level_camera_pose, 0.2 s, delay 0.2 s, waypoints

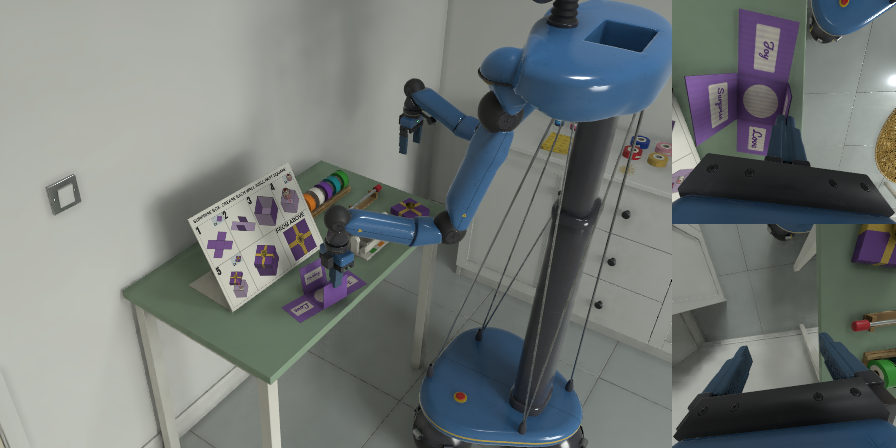R 286 1213 2257, 0 100 0, -56 0 -83, 94. L 11 1273 1532, -1 100 1, 66 2 -75, 0. Base. Camera 1356, 1 57 82, 100 -1 0
R572803814500600500444500417094 L503818633499600501566502425000 B500500500

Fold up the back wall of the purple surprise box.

R571803814 L499819631501600499536499407000
